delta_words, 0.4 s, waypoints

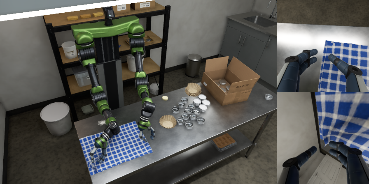R -275 1176 748, -26 71 -65, 69 61 39, 31, tips 0 -25 146, 12 24 147, -12 24 147. L 71 1161 912, 29 90 -32, -89 13 -45, 28, tips 0 23 146, 12 -22 147, -12 -23 147. Camera 1241, 0 63 78, 100 0 0

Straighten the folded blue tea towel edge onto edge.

R left 6 up 22 away 3 tipaway 22 ccw 2 tipright 13 open 1t500499500i500501500m500501500 L right 0 open 1t500501500i500500500m500500500
